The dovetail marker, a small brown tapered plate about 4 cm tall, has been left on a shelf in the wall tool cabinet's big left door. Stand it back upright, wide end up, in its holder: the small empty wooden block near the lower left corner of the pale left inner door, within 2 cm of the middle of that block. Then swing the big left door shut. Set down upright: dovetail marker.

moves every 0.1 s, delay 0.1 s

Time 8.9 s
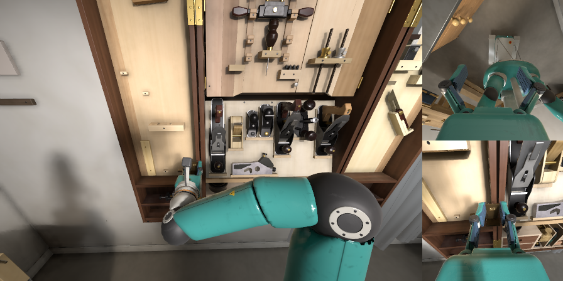C525 R484574359505502600600500495029e544544287 L400578253500600500569500572096e434545194

R517448500500500500500
R518449501
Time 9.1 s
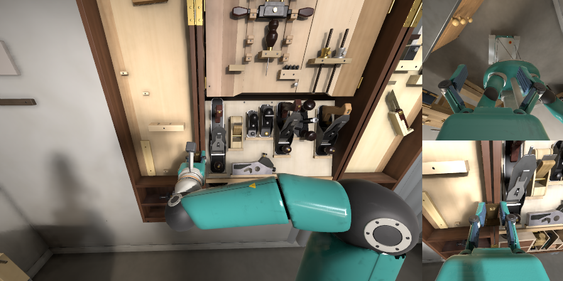C525 R487565359505502600600500495029e551544284 L400578253500600500569500572096e434545194

R518449501
R519449500500499500500
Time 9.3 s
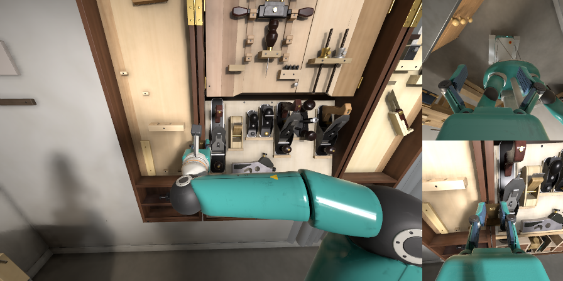C525 R491554359505502600600500495029e557545281 L400578253500600500569500572096e434545194

R520449500
R522450501500498500500
